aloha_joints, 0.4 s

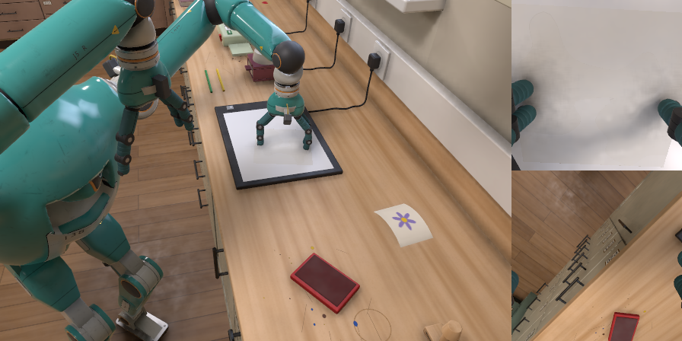R joints 159 39 -73 86 130 -105 -1, 369 45 249, 0 0 -100, 0 100 0, 126, tips 0 -75 146, 12 74 147, -12 74 147. L joints 51 120 -19 112 -64 82 -126, 419 422 29, 0 0 -100, -87 -49 0, 102, tips 0 60 145, 12 -59 147, -12 -59 147. Torso joints 324. Camera 796 -318 660, -40 63 -66, 85 53 1
[0.896, 2.094, -0.324, 1.956, -1.125, 1.424, -2.191, 0.81, 0.000, 0.060, 0.145, 0.012, -0.059, 0.147, -0.012, -0.059, 0.147, 2.781, 0.689, -1.276, 1.496, 2.261, -1.833, -0.019, 1.00, 0.000, -0.075, 0.146, 0.012, 0.074, 0.147, -0.012, 0.074, 0.147, 0.324]

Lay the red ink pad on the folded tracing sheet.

[0.892, 2.092, -0.329, 1.958, -1.129, 1.416, -2.183, 0.81, 0.000, 0.061, 0.145, 0.012, -0.059, 0.146, -0.012, -0.059, 0.146, 2.781, 0.688, -1.276, 1.495, 2.260, -1.833, -0.019, 1.00, 0.000, -0.075, 0.146, 0.012, 0.074, 0.147, -0.012, 0.074, 0.147, 0.324]
